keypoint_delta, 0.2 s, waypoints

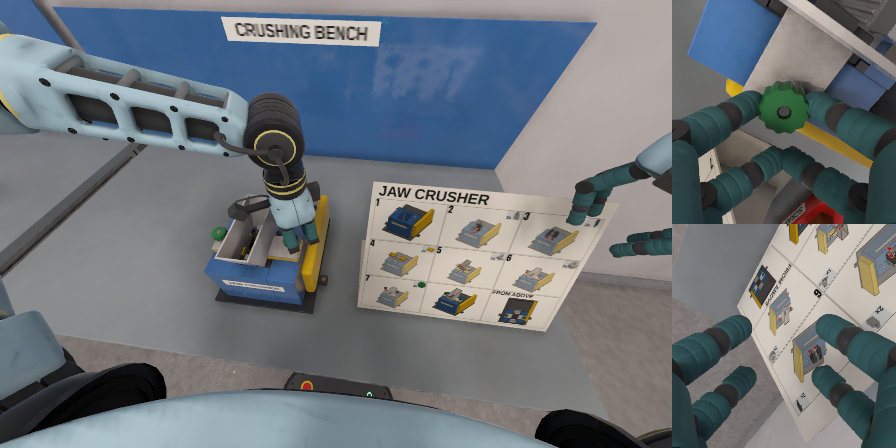R 355 234 173, 1 100 0, -42 0 91, 36, tips 19 -26 131, 19 26 131, -19 26 131, -19 -26 131. L -74 366 247, 0 100 0, -40 0 92, 21, tips 19 18 130, 19 -19 131, -19 -6 125, -19 5 125. Camera 548, 0 80 61, 100 0 0

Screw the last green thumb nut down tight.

R500500500503500496499500504t500500501i500500500m500500500r500501500 L502499493515501489483501512t500481493i500530486m500513494r500487494
